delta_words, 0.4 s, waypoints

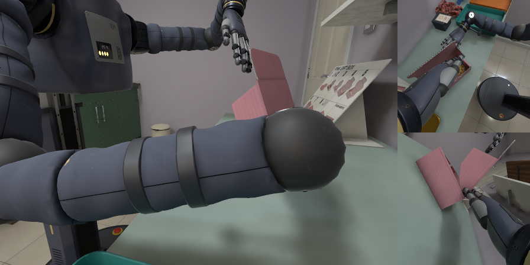R 192 165 331, 54 76 36, 12 -49 86, 31, tips 56 104 75, 27 145 95, 4 153 102, -18 145 98, -40 124 85. L 43 -45 580, -51 85 9, -48 -37 80, 30, tips 56 -104 74, 27 -144 97, 5 -153 102, -18 -144 98, -40 -121 88. Base. Camera 1011, 0 27 96, 100 -1 0

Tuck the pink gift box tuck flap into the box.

R right 0 open 1t500500500i500500501m500500500r500500500l500501499 L right 3 up 17 away 7 tipnear 11 cw 5 tipright 13 close 1t500500500i501500500r500500500l500498497 B500500500
